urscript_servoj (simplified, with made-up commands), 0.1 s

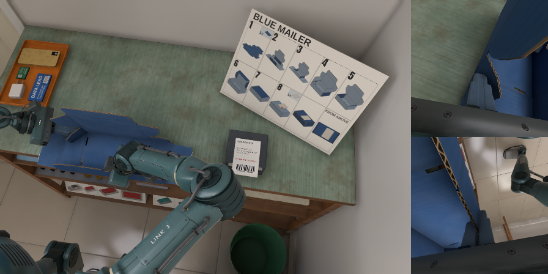R joints 93 37 -128 108 98 -33 -33, 392 -86 31, -3 43 -90, -100 -5 1, 3. L joints 63 45 -94 88 -54 26 -70, 499 78 40, 21 -79 -58, -97 -25 -1, 0. Torso joints 415. Base. Camera 156 -402 984, 40 7 -92, 19 -98 1
right: servoj([1.6308, 0.6434, -2.2301, 1.8785, 1.7104, -0.5712, -0.5712])
right: rq_move(249)
left: servoj([1.0987, 0.7796, -1.6359, 1.5379, -0.9404, 0.4599, -1.2219])
left: rq_move(255)
set_torso([0.415])
set_base([0.000, 0.000, 0.0000])

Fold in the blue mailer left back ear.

right: servoj([1.6359, 0.6291, -2.2332, 1.8730, 1.6848, -0.5590, -0.5427])
right: rq_move(255)
left: servoj([1.1206, 0.7419, -1.6794, 1.5508, -0.9450, 0.4351, -1.1975])
set_base([0.000, 0.000, -0.0002])
